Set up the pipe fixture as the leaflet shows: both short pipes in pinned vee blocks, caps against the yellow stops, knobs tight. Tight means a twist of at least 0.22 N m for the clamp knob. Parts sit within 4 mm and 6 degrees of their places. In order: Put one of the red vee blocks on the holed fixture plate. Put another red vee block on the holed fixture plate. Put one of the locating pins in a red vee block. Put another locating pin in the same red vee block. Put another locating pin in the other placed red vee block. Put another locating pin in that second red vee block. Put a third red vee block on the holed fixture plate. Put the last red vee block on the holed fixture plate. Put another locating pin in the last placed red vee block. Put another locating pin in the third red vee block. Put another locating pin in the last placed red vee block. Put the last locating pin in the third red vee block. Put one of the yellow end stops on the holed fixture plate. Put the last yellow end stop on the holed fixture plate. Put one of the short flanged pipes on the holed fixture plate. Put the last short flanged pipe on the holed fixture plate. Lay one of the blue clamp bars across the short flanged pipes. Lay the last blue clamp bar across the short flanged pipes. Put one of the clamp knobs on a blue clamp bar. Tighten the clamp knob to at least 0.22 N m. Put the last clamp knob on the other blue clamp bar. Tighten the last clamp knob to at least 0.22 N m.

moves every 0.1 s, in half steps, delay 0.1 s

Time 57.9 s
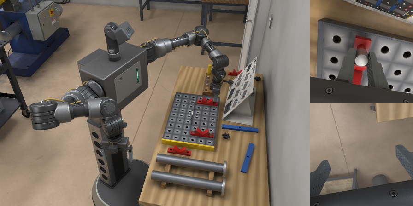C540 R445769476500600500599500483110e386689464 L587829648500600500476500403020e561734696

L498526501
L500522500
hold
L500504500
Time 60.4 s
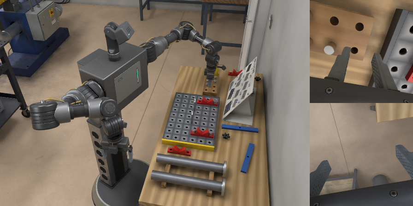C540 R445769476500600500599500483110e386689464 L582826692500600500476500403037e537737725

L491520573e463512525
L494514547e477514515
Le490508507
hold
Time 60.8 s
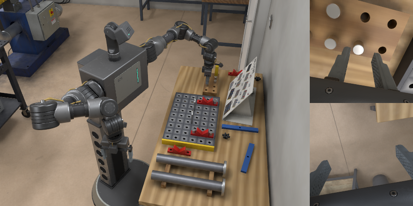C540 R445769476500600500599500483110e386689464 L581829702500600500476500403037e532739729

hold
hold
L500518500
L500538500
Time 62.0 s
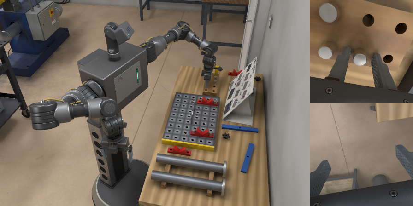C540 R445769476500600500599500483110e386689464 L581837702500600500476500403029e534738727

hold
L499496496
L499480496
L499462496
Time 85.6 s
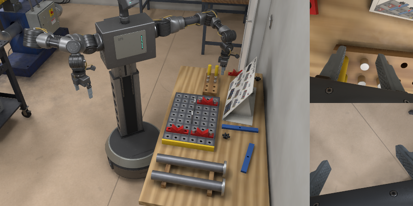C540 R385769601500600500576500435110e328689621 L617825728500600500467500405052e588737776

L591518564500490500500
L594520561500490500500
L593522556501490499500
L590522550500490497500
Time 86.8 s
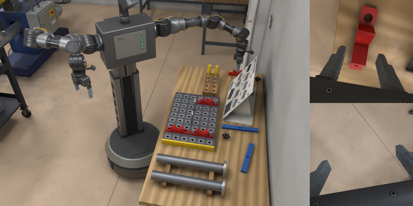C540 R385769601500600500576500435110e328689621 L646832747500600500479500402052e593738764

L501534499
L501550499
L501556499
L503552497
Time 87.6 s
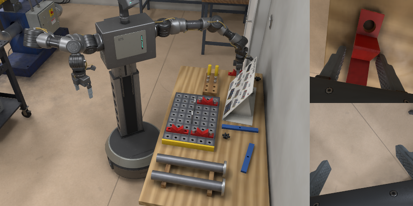C540 R385769601500600500576500435110e328689621 L647846746500600500479500402052e595742757

L499500499500500500460
L499500499500500500460
L500500500500500500460
hold
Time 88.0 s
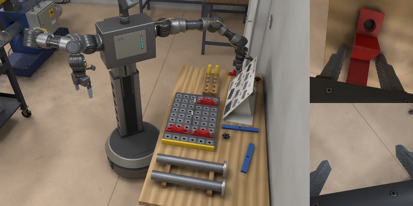C540 R385769601500600500576500435110e328689621 L647846746500600500479500402043e595742757

L500500500500500500464
hold
hold
L500488500
L500470500
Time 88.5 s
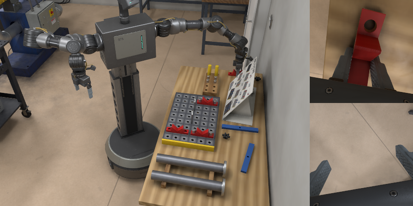C540 R385769601500600500576500435110e328689621 L647846746500600500479500402030e595742757

L500458500
L499456499
L499466501
hold
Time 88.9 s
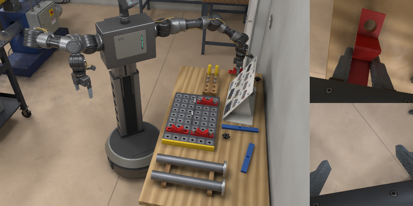C540 R385769601500600500576500435110e328689621 L647839746500600500479500402030e594739761

hold
hold
L499470499
L496438499
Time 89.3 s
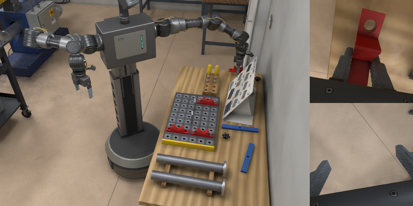C540 R385769601500600500576500435110e328689621 L647838746500600500479500402030e594739762

L487406493
L479398491
L476418485
L477450486
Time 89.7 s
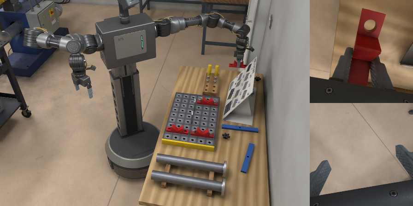C540 R385769601500600500576500435110e328689621 L644821745501600500479500402030e591736769

L477472486
Re500500500 L478476488e493486516
L478476488e493480516
Re500500500 L477476489500502500500e495476511
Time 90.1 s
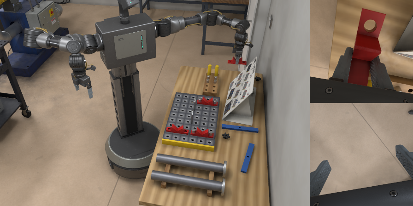C540 R385769601500600500576500435110e328689621 L640815742500600500479500402030e590734772

L474476484e492478514
L448482470e488472522
L419490451e485466524
L397500440e486462520
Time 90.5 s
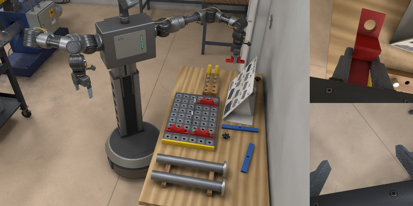C540 R385769601500600500576500435110e328689621 L635811739500600500478500402030e589730775

L391508438e493470507
L391512438e499480499
L394514438
L392516439
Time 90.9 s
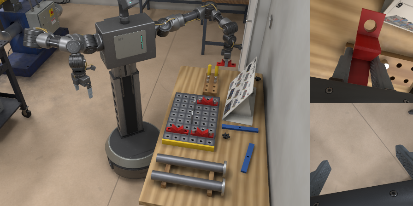C540 R385769601500600500576500435110e328689621 L613812726501600501478501402030e587724777

L394516438
L394516438
L399514438500502503500
L424510453
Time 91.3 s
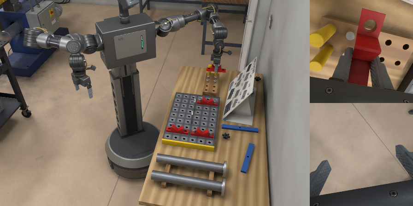C540 R385769601500600500576500435110e328689621 L593815715501600500478500402030e591730770

L454506467
L471504481
L475504482
L474504484
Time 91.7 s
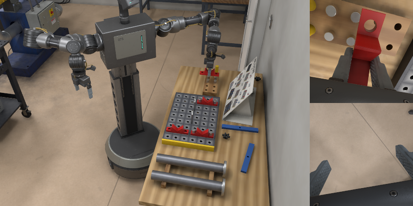C540 R385769601500600500576500435110e328689621 L584817708500600500477500403030e593734765

L473504482
L471504481e507514479
Re501498499 L465506475e510504463
L445508456e519504430
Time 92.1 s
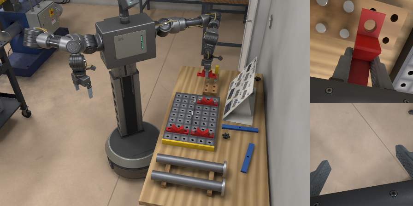C540 R385769600500600500576500435110e328689620 L578818705500600500477500403030e594737760

L420510433e524506388
L401512412e526500348
L403512408e514490328
L413514412e500480337
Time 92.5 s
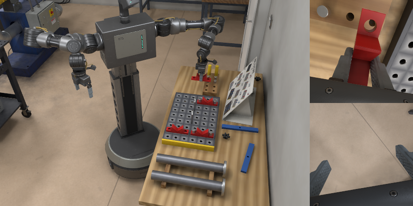C540 R385769601500600500576500435110e328689621 L564820692500600500477500403030e598738735

L417514410e486470335
L423516410e469462338
L427518409499502501500e456470346
L430528408
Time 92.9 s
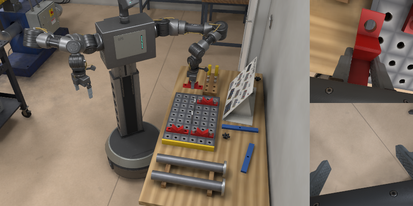C540 R385769601500600500576500435110e328689621 L550823677500600500477500403030e595733711

L437536418
L455546443
L477544469
L491530492
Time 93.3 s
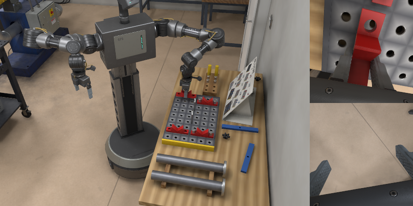C540 R385769600500600500576500435110e328689621 L538831661500600501476501403030e586737687

hold
hold
hold
hold
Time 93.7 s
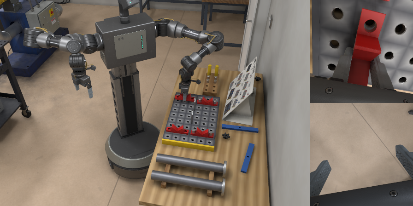C540 R385769601500600500576500435110e328689621 L537833661499600500476500403030e586738687

hold
L501506499
L503514497
L503520497
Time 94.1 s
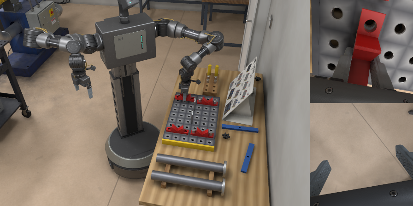C540 R385769601500600500576500435110e328689621 L538834660499600500476500403030e585739687

L501520499
hold
hold
hold
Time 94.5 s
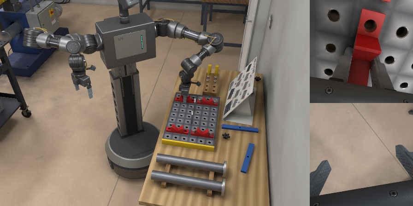C540 R385769601500600500576500435110e328689621 L538837660500600500476500403030e585741687

hold
L500502500500500500516
hold
hold
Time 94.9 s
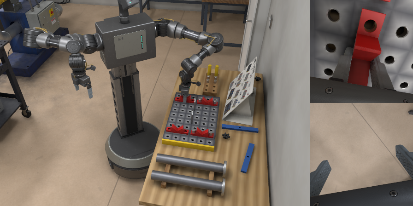C540 R385769601500600500576500435110e328689621 L538837660500600500476500403038e585741687

hold
L499484501
L499456501
L509434514499508499491
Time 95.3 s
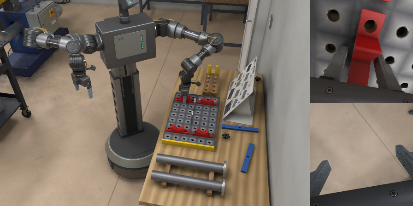C540 R385769601500600500576500435110e328689621 L538837660499600500476500403046e585741687

L525426543500522500500e525440549
L544436572500536500500
L559454592500542500500
L569478599501544499500e544478628
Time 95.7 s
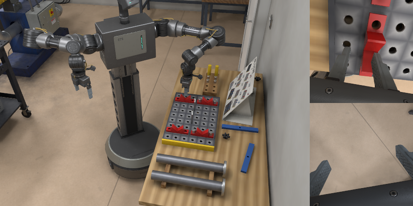C540 R385769600500600500576500435110e328689621 L543823669500600499461499408037e592730701

L573498600501542499500e536488636
L573510597501542499500
L572516593500542500500
L573520594500542500500
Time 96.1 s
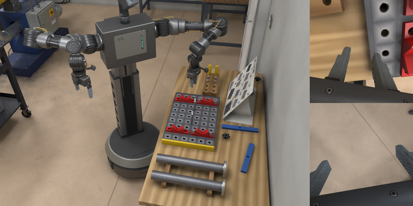C540 R385769601500600500576500435110e328689621 L555822685500600499440500420037e597729721

L577520596500542500500
L578518596501542499500
L575514596501542499500
L572512593501542499500
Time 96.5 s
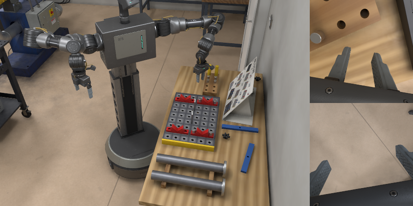C540 R385769601500600500576500435110e328689621 L571826706500600500418500443037e594736760

L569512593500542500500
L562512583500538500500e456506602
L551512571500530497500e464494573
L535508547500520497500e477490542
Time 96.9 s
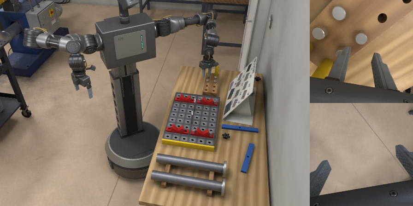C540 R385769601500600500576500435110e328689621 L584828723499600500406499465037e586738780

L518504522e489492520
L504500504500504500500e496498507
Le501498499
hold
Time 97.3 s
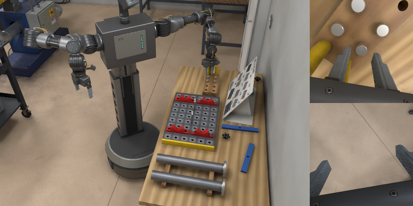C540 R385769601500600500576500435110e328689621 L587829727500600500404500472037e584737783

hold
L500520500
L500538500
L500544500
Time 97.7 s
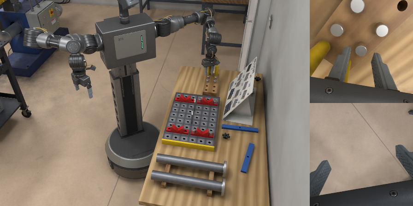C540 R385769601500600500576500435110e328689621 L587831727500600500404500472037e585737782

L500536500
L500522500
hold
hold
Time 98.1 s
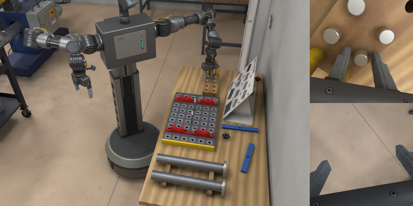C540 R385769601500600500576500435110e328689621 L587837727500600500404500472037e586737780

L499498501500500500464
hold
hold
hold
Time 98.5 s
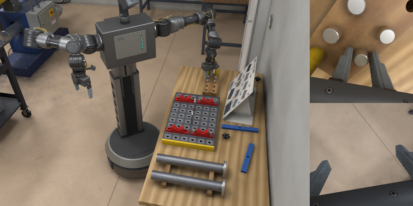C540 R385769601500600500576500435110e328689621 L587837727500600500404500472020e586737780

L500496500
L500480500
L500462500
L500452500
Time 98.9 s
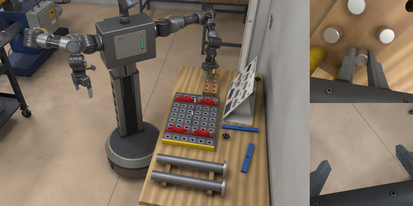C540 R385769601500600500576500435110e328689621 L587835727500600500404500472020e585737781

L499454501
L500470500
hold
L500498500
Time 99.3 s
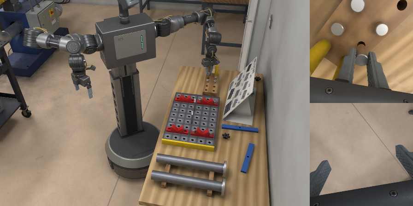C540 R385769601500600500576500435110e328689621 L587828727500600500404500472020e584736783

hold
hold
L493476487500492500500
Re500500500 L481454471500482500500e512486478
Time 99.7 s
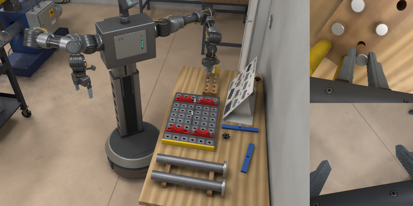C540 R385769601500600500576500435110e328689621 L587828727500600500404500472020e584736783

L465446444500474500500
L450458422500470500500
L442478404500466500500
L438496397501466501500
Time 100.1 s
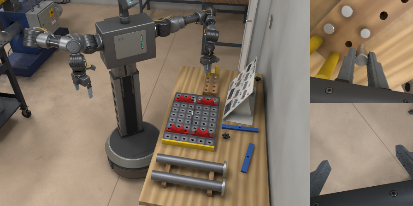C540 R385769601500600500576500435110e328689621 L581819718500600499409500458020e588735776

L435504400501466501500
L432500400500466500500e533506355
L428490404500464500500e523490351
Re501498499 L425480407500464500500e510468347
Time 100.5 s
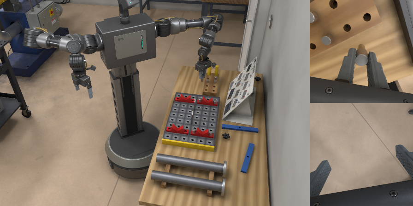C540 R385769601500600500576500435110e328689621 L568819696500600500423500436020e598736742

L421472412500464500500e499448347
L420466416500466500500e485430350
L416468420500466500500e468418348
L413472426500464500500e452416350
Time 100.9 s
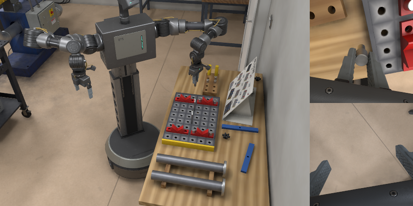C540 R385769601500600500576500435110e328689621 L553814679501600500439500420020e595724712

L405486435500464500500e441438353
L401500442500464503500e433470365
L404530453500466503500
L416552464499468501500
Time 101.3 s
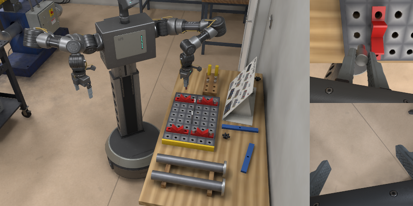C540 R385769601500600500576500435110e328689621 L535812667501600500460500408020e583717685

L446564482500474500500
L473558491499480501500
L493538499499488501500
hold
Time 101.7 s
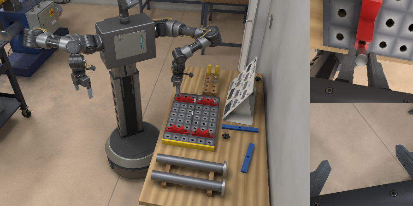C540 R385769600500600500576500435110e328689621 L525823663500600500475500403020e577726675

hold
hold
hold
L500508500
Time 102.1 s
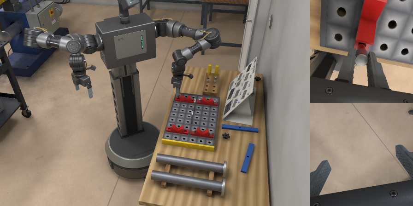C540 R385769601500600500576500435110e328689621 L525824663500600500476500403020e577727675

L500516500
L500524500
L501526499
L500528500
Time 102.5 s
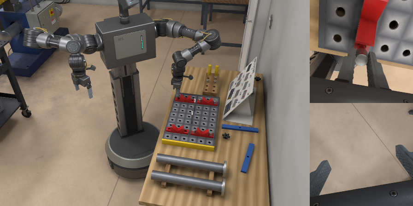C540 R385769601500600500576500435110e328689621 L525827663500600500476500403020e577730675

L500528500
L500524500
L500520500
hold
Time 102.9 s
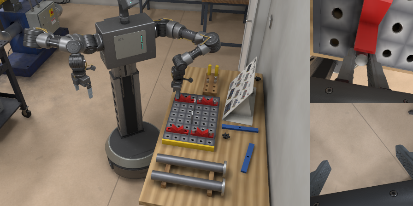C540 R385769601500600500576500435110e328689621 L525833663500600500476500403020e577735675

L500504500
hold
hold
L500504500500500500514
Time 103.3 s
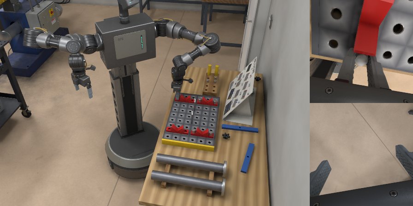C540 R385769601500600500576500435110e328689621 L525833663500600500476500403020e577735675

hold
hold
hold
L500496500500500500503
